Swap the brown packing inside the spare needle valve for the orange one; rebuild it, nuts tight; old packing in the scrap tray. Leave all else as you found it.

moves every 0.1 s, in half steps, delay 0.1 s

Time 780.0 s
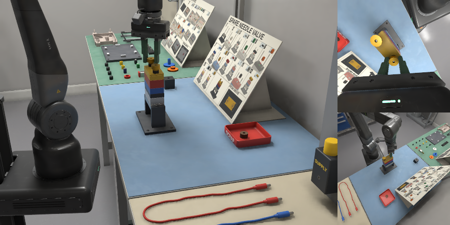C524 R485600569499600500405499530026e406521528

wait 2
R500500500500510500500
R500500500500540500500
R500500500500566500500
R500500500498578501500
R500500500498580501500
R500500500500580500500
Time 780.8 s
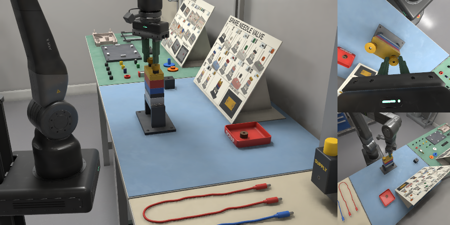C524 R485600569499600500426499567026e406521528

R500500500500580500500
R500500500498580501500
R500500500498580501500
R500500500500578500500
R500500500500578500500
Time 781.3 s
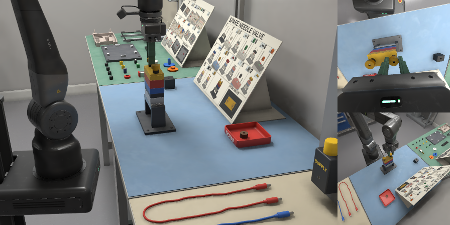C524 R485600569499600500491500600026e406521528

R500500500498580501500
R500500500498580501500
R500500500498580501500
R500500500500580500500
R500500500500580500500
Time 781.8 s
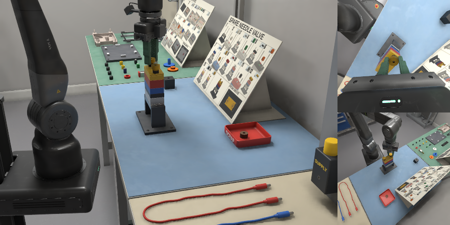C524 R485600569499600500561500579026e406521528

R500500500498580501500
R500500500498578501500
R500500500498578501500
R500500500498580501500
R499500498498580501500
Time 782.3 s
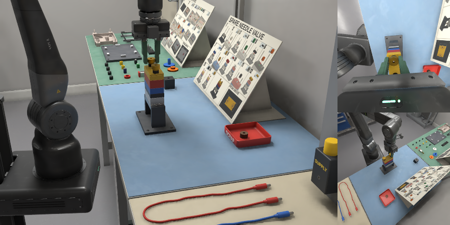C524 R485600569499600500599501517026e406521528

R499500498500570500500
R499500498500540500500
hold
hold
R500500500500500500515
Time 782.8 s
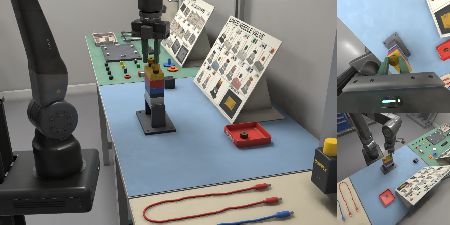C524 R486600569499600500595501469026e406521528

hold
hold
hold
hold
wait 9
R499500498500492500500
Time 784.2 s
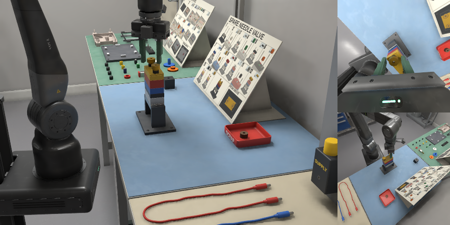C524 R486600569499600500595501469041e406521528

R499500498500470500500
R499498498500448500500
R500498500502440499500
R500500500502438499500
R500500500500438500500
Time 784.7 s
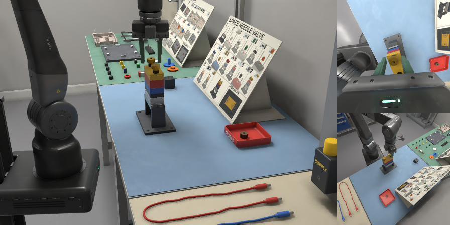C524 R485600569499600501600501507041e406521528

R500500500500438500500
R502500499502438499500
R501500497502438499500
R499500498500440500500
R500500500500440500500
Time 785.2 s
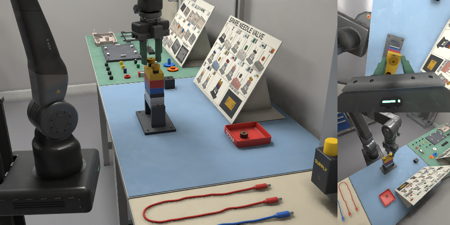C524 R485600569499600501579500561041e406521528

R500500500500438500500
R500500500500438500500
R500500500500438500500
R500498500502438499500
R499498498503438501500
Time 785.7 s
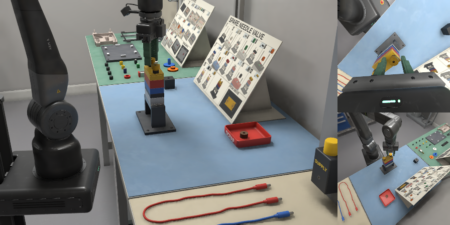C524 R485600569499600500532500595041e406521528

R499500498500440500500
R500500500500440500500
R498500501500438500500
R500500500500438500500
R500500500502438499500
